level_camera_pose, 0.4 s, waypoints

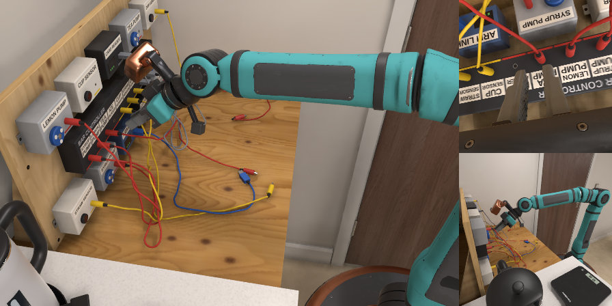R -213 551 764, -76 63 19, -25 0 -97, 18. Camera 738, -1 65 76, 100 1 0
R447638441424563519475500403018

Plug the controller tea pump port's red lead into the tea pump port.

R470634440448573545434500425028
